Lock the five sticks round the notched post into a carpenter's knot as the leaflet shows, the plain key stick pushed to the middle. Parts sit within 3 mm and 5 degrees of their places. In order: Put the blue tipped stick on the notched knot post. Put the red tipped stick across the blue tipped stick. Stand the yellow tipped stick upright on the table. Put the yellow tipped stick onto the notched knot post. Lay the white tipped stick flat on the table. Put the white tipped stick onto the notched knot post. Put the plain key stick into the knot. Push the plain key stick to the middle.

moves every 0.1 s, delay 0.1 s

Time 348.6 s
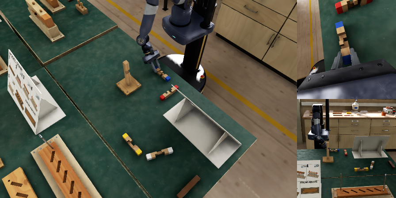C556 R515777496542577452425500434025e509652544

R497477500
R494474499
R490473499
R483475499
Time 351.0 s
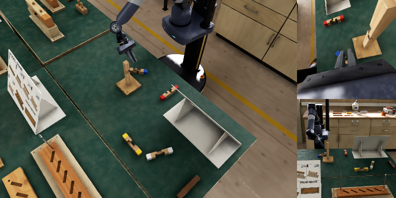C556 R477748489545577455428501431014e502648555

R495513507499488500507
R495514508500487500500
R495514508500487500507
R495514507500487500500
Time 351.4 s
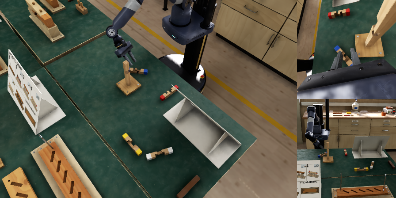C556 R475754492552577463442500419028e497656552

R495513507500487500507
R495513507500487500500
R495514507500488500500
R494514507500488500500
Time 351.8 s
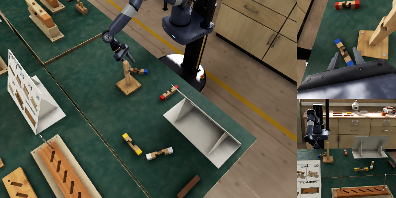C556 R472760494559577474459501409042e493665550

R494513508499487500500
R495512507499488500500
R496511506500490501503
R497508504500492501500
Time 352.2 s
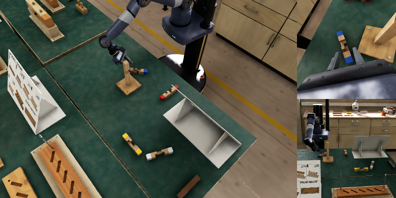C556 R469766497563576484476500403042e489674547

R498505503500495500500
hold
hold
hold
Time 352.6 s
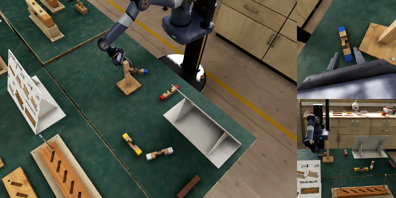C556 R468769498564577490484500401045e489678546

R501501501
R502504501500500500497
R503507500
R504509500
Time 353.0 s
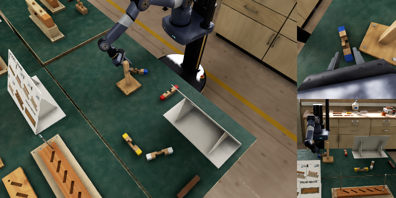C556 R469770498564577490484500401042e488678546

R505511500
R506512500
R505511500
R504509501
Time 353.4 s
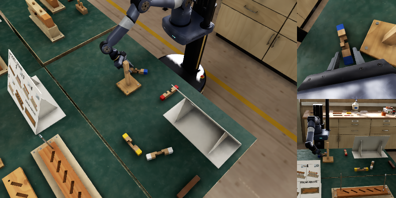C556 R471776498564577490484500401042e488681545

R503507501
R502505500
hold
hold
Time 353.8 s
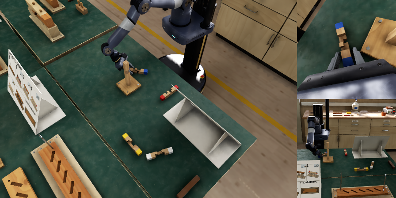C556 R472779498564576490484500401042e488682544

R501500501500499500460
hold
hold
hold
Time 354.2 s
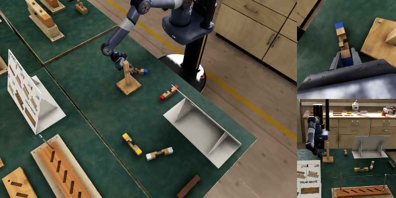C556 R472779498564577490485500401027e488683544

hold
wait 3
R501498501
R501497501
R501494501
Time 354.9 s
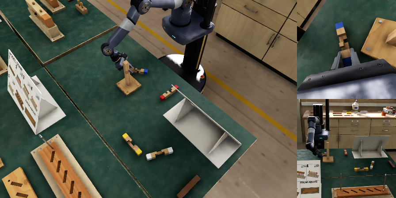C556 R472778498564576491485500401025e488682544

R501492502
R501492502
R501492502
R501493501
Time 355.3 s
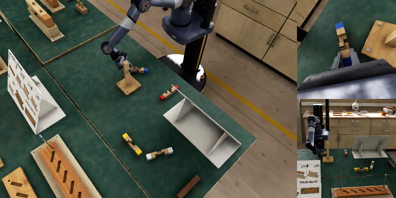C556 R472776498564577491485500401025e489680544

R501495501
hold
hold
hold
R501496499499502500500
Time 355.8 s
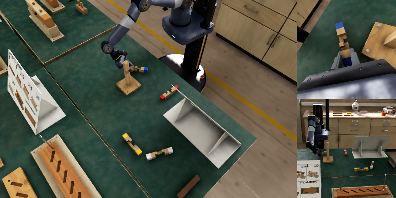C556 R472774498564577491485500401025e489679545

R501493497499504500500
R501490496500507500500
R501488494500509500500
R501485492500511500500
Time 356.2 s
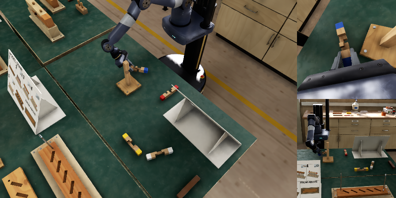C556 R473771496563576485477500403025e490676545

R501484492500512500500
R501482491500513500500
R501482491500513500500
R501482491500513500500
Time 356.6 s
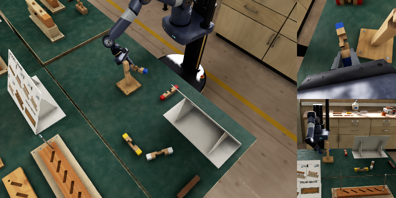C556 R473765492559577474460500408025e492669547

R501482491499513500500
R501482491499513500500
R500482492500513500500
R500482492500513500500
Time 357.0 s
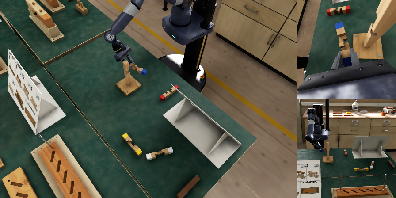C556 R473757488552577463442500418025e495661550

R501482492500512500500
R501484492500511500500
R500486493499510500500
R500490495499508500500
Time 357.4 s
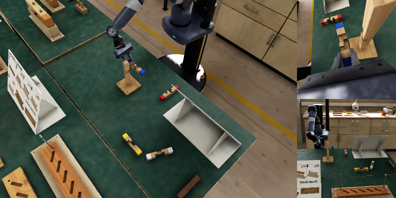C556 R473750484545577454429500430025e499654552

R500492497500505500500
R501495499500502500500
hold
hold
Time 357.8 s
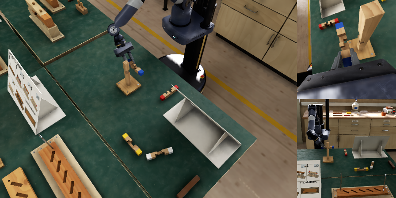C556 R473748483542577451424500435025e501651552

hold
R499499500
R497500499
R496500497500501500500
R495499496
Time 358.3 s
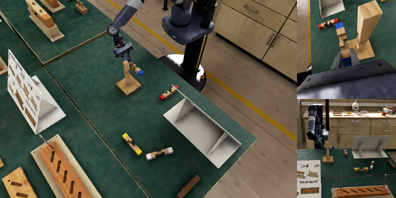C556 R472748482542577451424500435025e501652552

R494498495
R493498494
R493499494
R494499495
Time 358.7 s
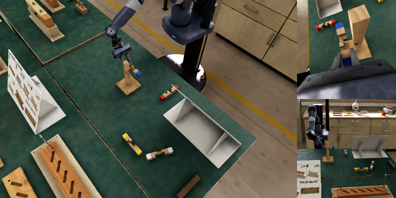C556 R469748479542577451424500435025e500654551

R495499497
R497499498
hold
R500498500500500499500
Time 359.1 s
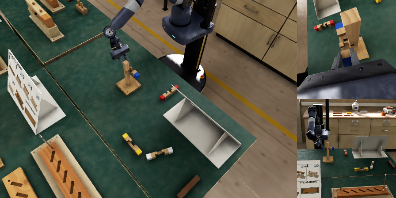C556 R467748477541577451424500435025e499656550

hold
hold
R499499501
hold
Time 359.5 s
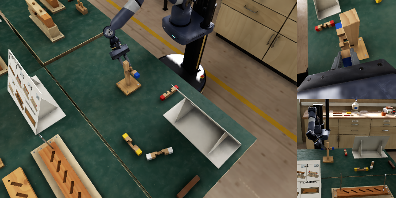C556 R467748477542576451424500435025e498657550

R499499500500500501500
hold
hold
hold
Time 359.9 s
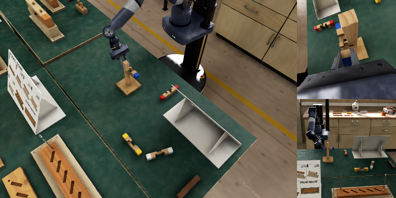C556 R466748477541577451424500435025e498657550

R500498502
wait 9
R501499500
hold
hold
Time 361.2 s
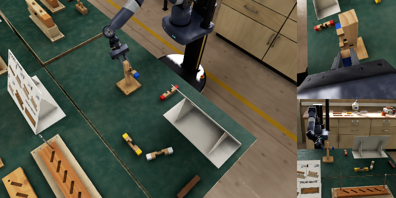C556 R466747477541577451424500435025e498657550

R500498500
R499498500
R499499500
R498499499
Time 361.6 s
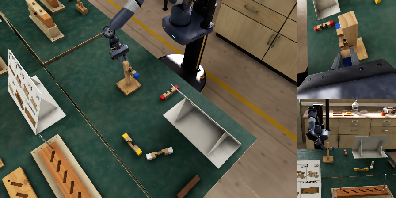C556 R466747477542577451424500435025e498657550

R497499498
R500499501
hold
hold
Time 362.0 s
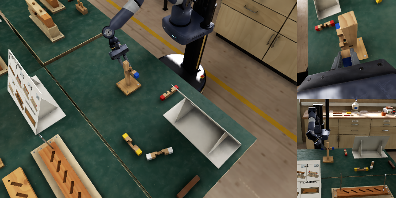C556 R466747477542577452424500435025e498658549

hold
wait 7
R499500500
hold
R499500501500501500500
